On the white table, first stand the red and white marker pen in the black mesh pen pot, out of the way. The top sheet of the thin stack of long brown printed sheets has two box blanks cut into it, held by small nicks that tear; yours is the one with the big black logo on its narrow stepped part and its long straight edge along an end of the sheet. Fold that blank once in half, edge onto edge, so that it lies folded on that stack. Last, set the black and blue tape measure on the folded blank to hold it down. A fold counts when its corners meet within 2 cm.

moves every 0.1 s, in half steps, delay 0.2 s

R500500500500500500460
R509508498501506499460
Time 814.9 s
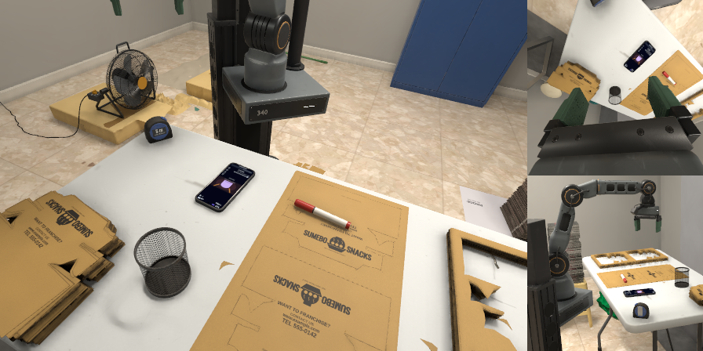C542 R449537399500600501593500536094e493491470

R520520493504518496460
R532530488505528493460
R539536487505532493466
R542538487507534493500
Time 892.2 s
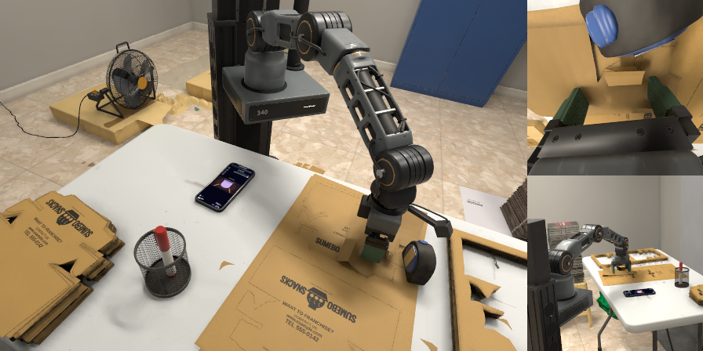C542 R566628345507600499461502408094e534548419

hold
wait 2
R500514500
R500520500
R500524500
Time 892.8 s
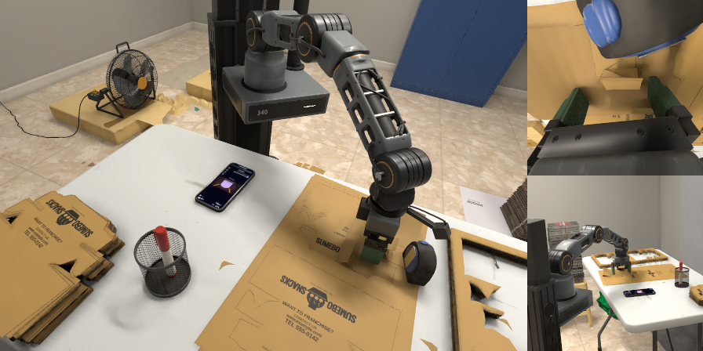C542 R566628345506600498461501408094e534548419

R500528500501500499500
R500530500
hold
hold
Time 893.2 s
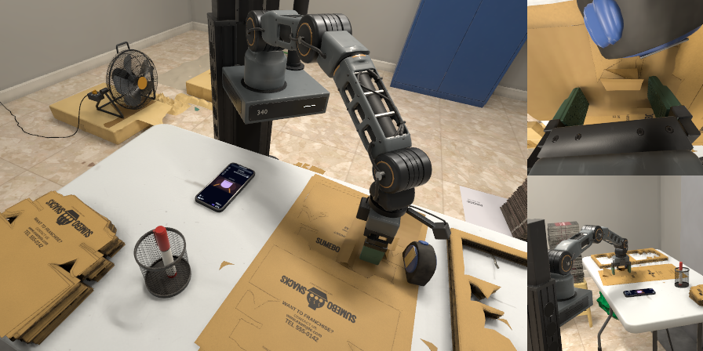C542 R566628345506600497461500408094e534549419

hold
R498532504503498497500
R494534508503496497500
R489534512503496497500
R485534516503494497500
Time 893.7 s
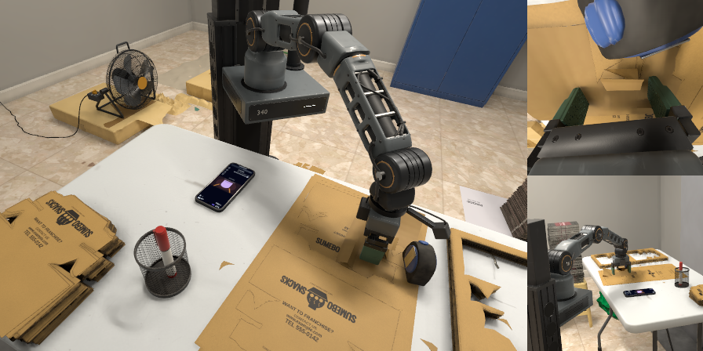C542 R566628345506600497462500408094e534548419

R481534520503494497500
R481536520503494500500
R482536519503494500500
R485536519504494499500
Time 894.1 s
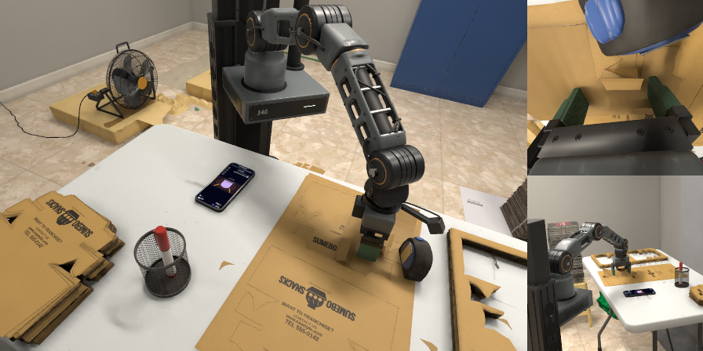C542 R563628347507600497465500406094e533543420

R486536518
R489536512503498500500
R492536510
hold
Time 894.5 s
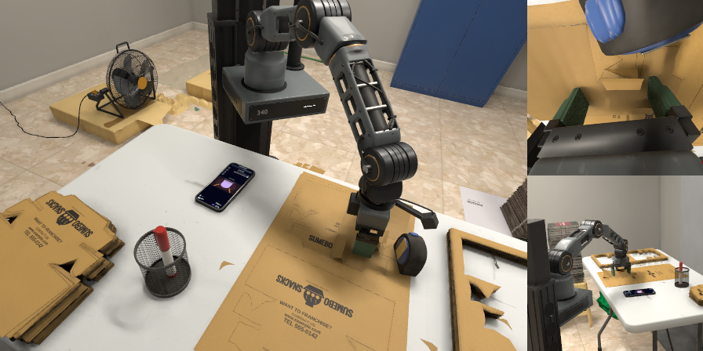C542 R562628349507600497468500405094e532541420

hold
R494518505
R490498504
R486474505500502494500
R481452509498506491500
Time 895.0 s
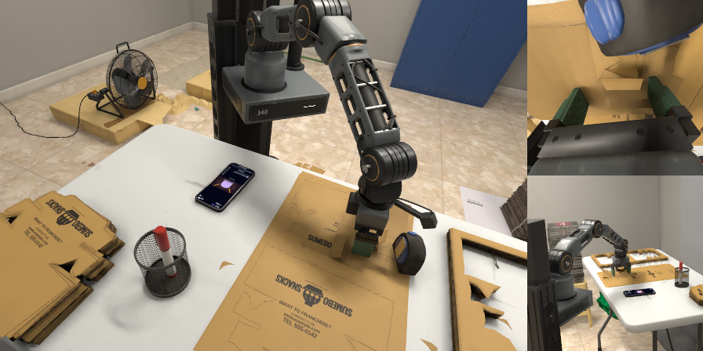C542 R561628349506600499468501405094e532540420

R474448513498506491500
R474456516498506491500
R482474510
hold
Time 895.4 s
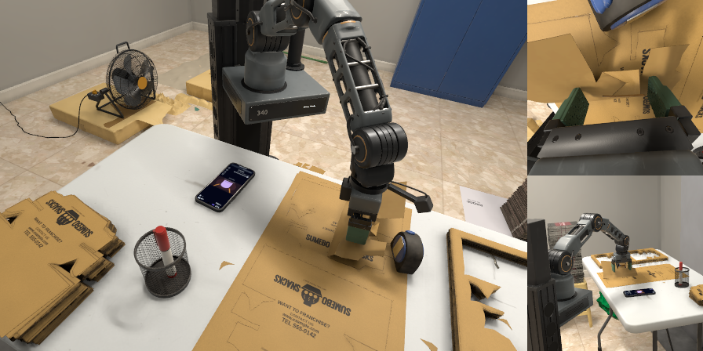C542 R556618352512599496464501407094e527529424

hold
hold
hold
hold
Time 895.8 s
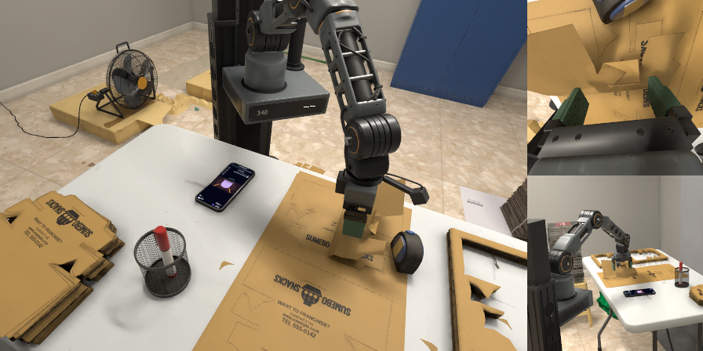C542 R555617352513599496464501407094e526527425

hold
R499500499
hold
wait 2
R488498519503506506500
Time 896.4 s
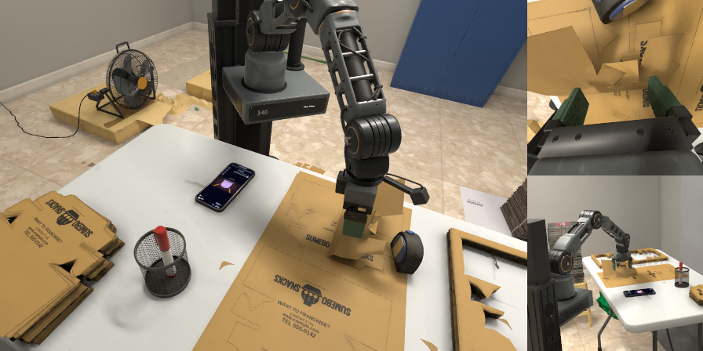C542 R555617352513599496464501407094e526527425

R477498540506512513500
R489504556506512516500
R505518557506510513500
R515530538504506507500
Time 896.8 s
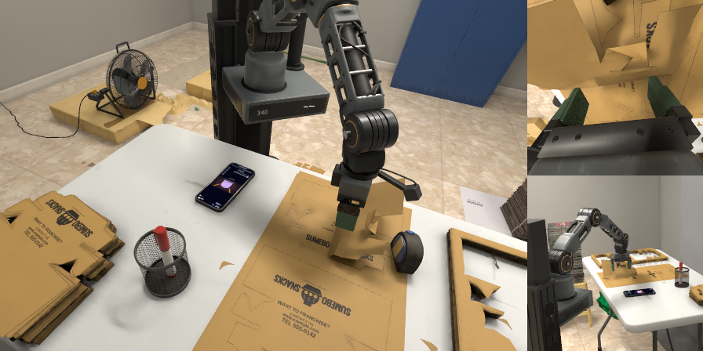C542 R552617359505600499458501409094e527523428

R516536509
R517538495
R516534494
R510532496
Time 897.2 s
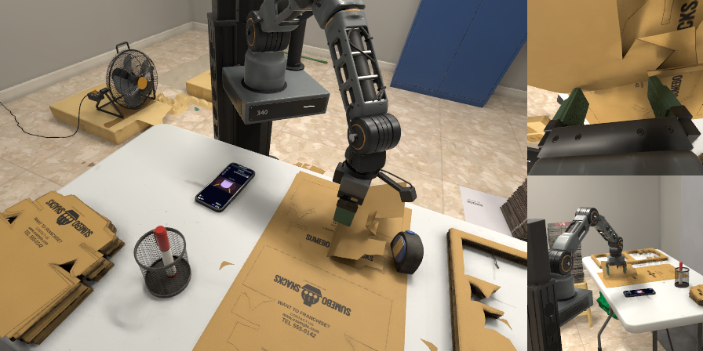C542 R556624363502600500455501410094e530525427

R503528497
R501518499
hold
hold
